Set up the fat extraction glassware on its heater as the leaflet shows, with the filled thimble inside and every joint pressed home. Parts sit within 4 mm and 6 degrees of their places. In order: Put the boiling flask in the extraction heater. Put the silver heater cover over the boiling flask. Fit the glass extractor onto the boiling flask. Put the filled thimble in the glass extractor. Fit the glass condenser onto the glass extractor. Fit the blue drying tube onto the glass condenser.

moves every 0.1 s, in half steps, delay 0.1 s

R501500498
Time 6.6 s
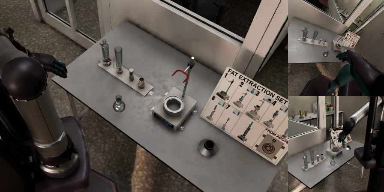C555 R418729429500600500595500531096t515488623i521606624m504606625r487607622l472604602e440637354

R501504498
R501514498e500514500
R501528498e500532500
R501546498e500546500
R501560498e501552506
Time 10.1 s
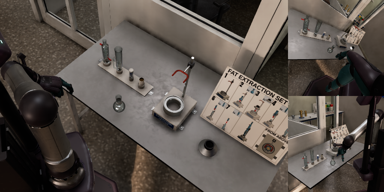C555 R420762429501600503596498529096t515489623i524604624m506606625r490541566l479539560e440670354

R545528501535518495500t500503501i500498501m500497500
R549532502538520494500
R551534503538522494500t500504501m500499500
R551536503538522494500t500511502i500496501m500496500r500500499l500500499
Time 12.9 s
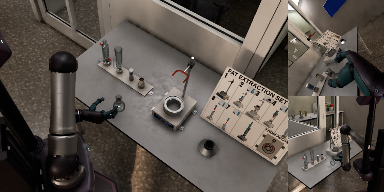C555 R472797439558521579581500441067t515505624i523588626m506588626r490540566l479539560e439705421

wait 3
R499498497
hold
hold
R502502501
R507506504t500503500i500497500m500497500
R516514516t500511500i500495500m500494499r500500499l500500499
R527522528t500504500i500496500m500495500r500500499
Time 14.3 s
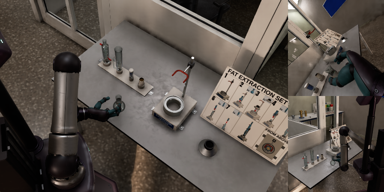C555 R478802446558521579580500441048t515516624i523580625m506580625r490540565l479539559e442709424

R521510526t501518497i499490499m500490498r500501499l500500499
R513504516t500499500i500499500m500499500r500501500l501500500
Rr500500501
Rm500505501r500500501l500500501
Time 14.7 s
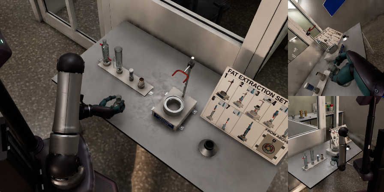C555 R481804451558521579581500441035t515524624i523575625m506574624r490541565l479539559e444710425

Ri501501500
hold
hold
Rt500506500i500495500m500495500
hold
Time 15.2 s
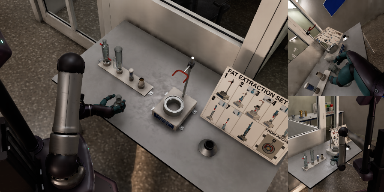C555 R482804451558521579581500441045t515517624i524577625m506577625r490541566l478539560e444710424

Ri500495500
Rt500504500i500495500m500495500
Rt500504500i500495500
Ri500495500m500495500
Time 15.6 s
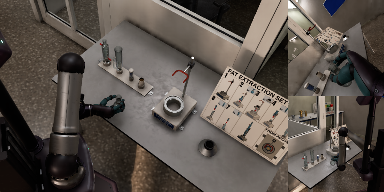C555 R482804451558521579581500441032t515523624i524570625m506570625r490541566l478539560e444710424

Rt500504500i500495500m500495500
Rt500501500i500495500
Ri500499500m500500499
Rt501512497i499496498m500496498r500500498l501500499
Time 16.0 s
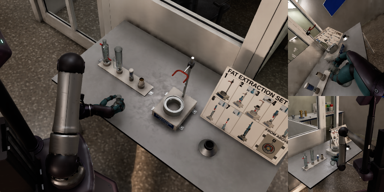C555 R482804451558521579581500441028t515523625i524566626m506567625r490541566l478539560e444710424

Rt502523493i498491497m500492497r500500497l501500497
Rt503529490i498487496m499488496
Rr500500497
Ri498485496m499487495r500500497l501500497
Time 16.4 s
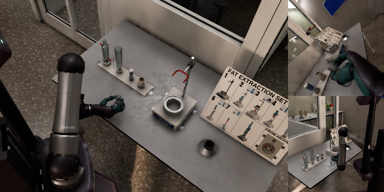C555 R482804451558521579581500441025t515527624i524567625m506567625r490540563l479539557e444710425

hold
R499494497t502523493i498487496m500489496r500500497
R499490497t501518495i499490497m500491497r500500497l500500498
R501476498l500500498
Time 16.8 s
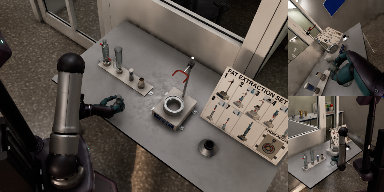C555 R482804451558521579581500441025t515527624i523566625m505567625r490540560l480539555e444710424

R504462498r500501497l500500498
R515448496t503520494m500492497l500501498
R531438494
R551432493t503521494m500492497r499501499
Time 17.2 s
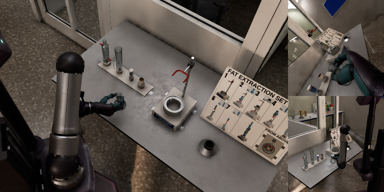C555 R483797451558521579581500441024t514526624i524566625m505566625r491541557l479540552e445705421

R567430494t503523493i498489497m500491497l500501499
R575430493t504526491i498487496m500489496r499501499
R580430492t504527491i498486496r500502499
R583434491l500501500
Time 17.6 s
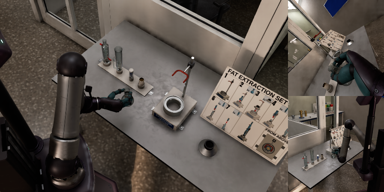C555 R496785450558521579581500441024t514527624i524566625m506566625r490542556l478541551e451692408

R586442490
R589456490
R594470489
R602480489
